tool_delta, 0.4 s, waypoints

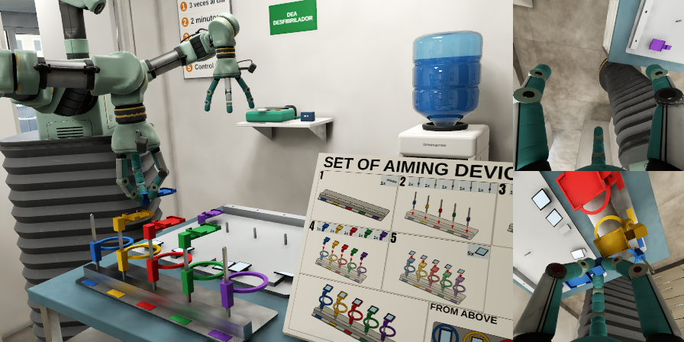R -245 228 896, 4 100 4, -99 4 12, 14, tips 0 -15 146, 12 6 145, -14 8 146. L -91 100 1436, 0 100 0, 6 0 -100, 142, tips 0 82 147, 71 -41 147, -71 -41 147. Base. Camera 407, -1 21 98, 100 6 0

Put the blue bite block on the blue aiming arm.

R524590484500499500486t500507497i493496496m510494494 L500500500500500500500 B500500500
